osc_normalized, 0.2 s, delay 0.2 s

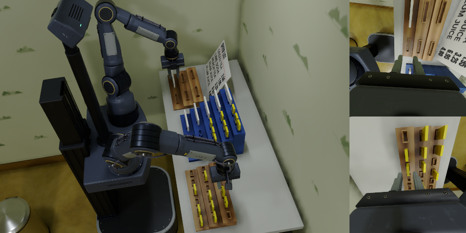R 459 -360 124, 0 0 -100, -100 0 0, 28. L 344 268 184, 0 0 -100, 100 0 0, 28. Base. Camera 267 -1039 1370, 3 66 -75, 99 -13 -8

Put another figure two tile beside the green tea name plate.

[0.001, 0.001, -0.007, 0.000, 0.000, 0.000, 0.49, 0.000, 0.000, 0.000, 0.000, 0.000, 0.000, 0.49, 0.000, 0.000, 0.000]
